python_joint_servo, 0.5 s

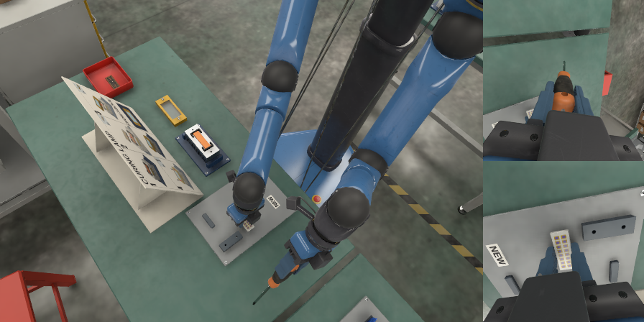R joints -34 46 43 0 -89 -54, 579 125 846, 0 0 -100, 100 -3 0, 25. L joints 13 28 108 7 -106 63, 629 319 1037, 49 0 -87, 83 -29 47, 31. Torso joints 672. Base. Camera 844 347 1824, -35 -34 -88, -76 65 5
right.servo_j([-0.600, 0.807, 0.747, -0.002, -1.558, -0.943])
right.gripper.move(0.025)
left.servo_j([0.230, 0.480, 1.883, 0.115, -1.854, 1.107])
left.gripper.move(0.031)
torso.move(0.672)
base.move(0.000, 0.000, 0.000)

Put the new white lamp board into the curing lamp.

right.servo_j([-0.600, 0.806, 0.750, -0.002, -1.559, -0.942])
right.gripper.move(0.023)
left.servo_j([0.231, 0.481, 1.883, 0.115, -1.853, 1.105])
left.gripper.move(0.000)
torso.move(0.724)
